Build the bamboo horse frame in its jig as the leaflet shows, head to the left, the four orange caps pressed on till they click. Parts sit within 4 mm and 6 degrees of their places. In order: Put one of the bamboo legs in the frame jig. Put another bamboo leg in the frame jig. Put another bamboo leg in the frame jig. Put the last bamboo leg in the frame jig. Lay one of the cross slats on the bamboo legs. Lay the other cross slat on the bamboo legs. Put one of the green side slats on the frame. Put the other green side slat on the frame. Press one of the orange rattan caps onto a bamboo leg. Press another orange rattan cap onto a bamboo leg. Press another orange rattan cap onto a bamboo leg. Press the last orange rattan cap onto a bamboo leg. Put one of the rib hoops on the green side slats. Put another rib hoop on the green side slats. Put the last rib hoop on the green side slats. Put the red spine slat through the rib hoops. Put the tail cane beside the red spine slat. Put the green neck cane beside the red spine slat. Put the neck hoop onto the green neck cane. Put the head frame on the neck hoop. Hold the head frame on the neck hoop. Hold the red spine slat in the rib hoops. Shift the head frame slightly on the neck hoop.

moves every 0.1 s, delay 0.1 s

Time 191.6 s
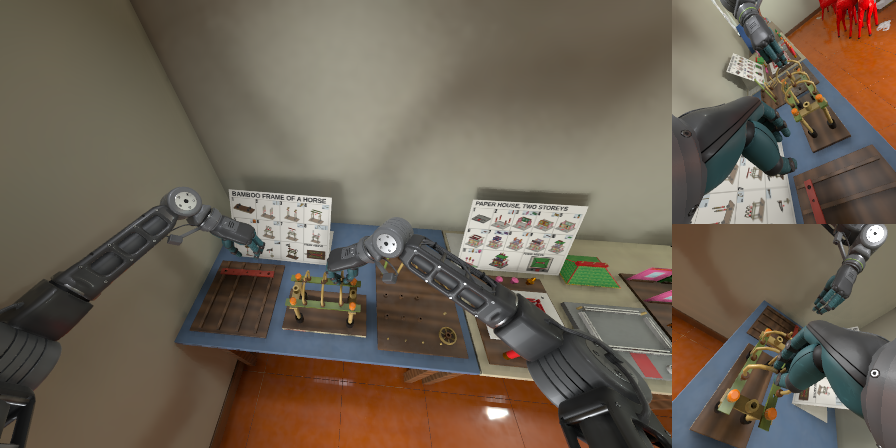C550 R503643322498600500401498515005t516534624i524554626m507555626r490542558e592602260 L432642340500600500400500501036t515479625i524428625m506428625r490460566e377591261

R500505500
R500504500
R500504500
R501504500
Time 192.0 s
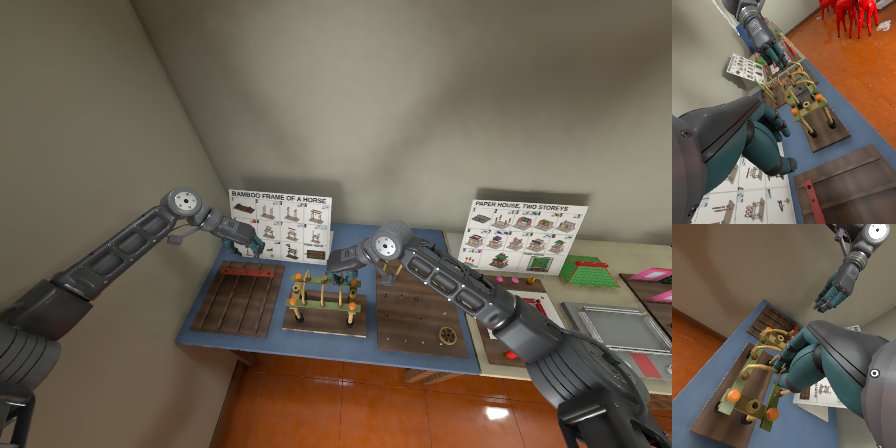C550 R503645322498600500401498515005t516534624i524554626m507555626r490542558e592603260 L432642340500600500400500501036t515479625i524428625m506428625r490460566e377591261

R501505500
R502506500500501501500
R501506500
R501504500500500502500
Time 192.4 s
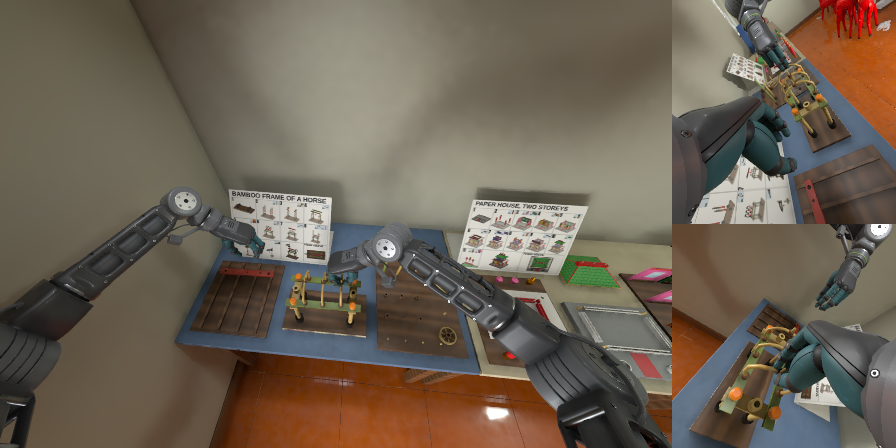C550 R504647322497600500401497516005t516534624i524554626m507555626r490542558e592603259 L432642340500600500400500501036t515479625i524428625m506428625r490460566e377591261

R501502500
hold
Rt500508498i499497499
R500501500
hold
